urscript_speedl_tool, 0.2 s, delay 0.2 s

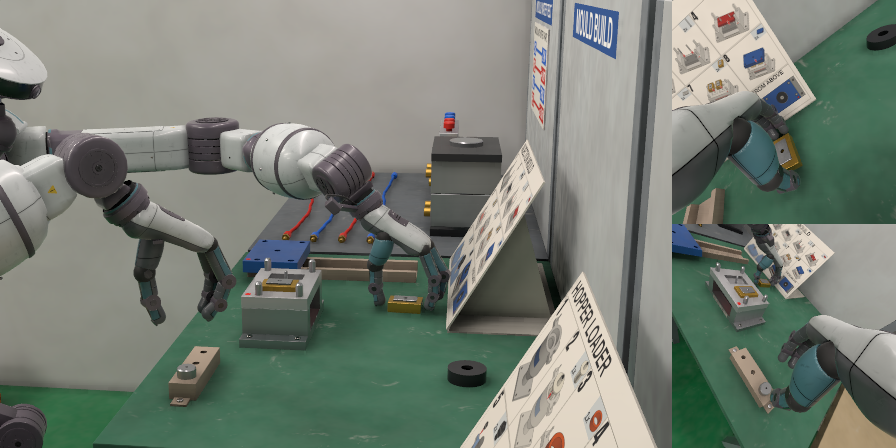R -221 451 1275, 1 100 1, 92 -1 38, 49, tips 21 23 153, 34 92 154, 9 92 155. L 122 556 1624, 1 100 0, -98 1 19, 71, tips 21 -13 154, 34 -104 155, 9 -104 154. Camera 1381, 0 25 97, 100 1 0

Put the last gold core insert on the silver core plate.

speedl(in_tool([0.000, 0.000, 0.000, 0.00, 0.00, 0.00]), a=5) # right
rq_move(151) # right
set_thumb([0.000, 0.000, 0.000]) # right
set_index([0.000, 0.000, 0.000]) # right
set_middle([0.000, 0.000, 0.000]) # right
speedl(in_tool([0.000, 0.000, 0.000, 0.00, 0.00, 0.00]), a=5) # left
rq_move(125) # left
set_thumb([0.000, -0.010, 0.000]) # left
set_index([0.000, 0.012, 0.000]) # left
set_middle([0.000, 0.012, 0.000]) # left
